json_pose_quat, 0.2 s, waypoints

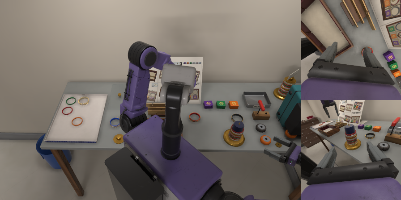R 583 -179 877, -8 98 -21, 100 8 0, 94. L 398 290 911, -3 18 -98, 100 7 -2, 80. Base. Camera -271 -296 1858, 44 55 -71, 76 -65 -2
{"right": {"position": [0.583, -0.179, 0.877], "rotation": [0.464, -0.526, -0.571, -0.427], "gripper": 0.094}, "left": {"position": [0.398, 0.290, 0.911], "rotation": [0.071, -0.679, -0.729, -0.056], "gripper": 0.080}, "base": [0.000, 0.000, 0.000]}

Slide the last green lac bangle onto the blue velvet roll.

{"right": {"rotation": [0.463, -0.526, -0.571, -0.426]}, "left": {"position": [0.364, 0.351, 0.903], "rotation": [0.091, -0.655, -0.747, -0.066]}}
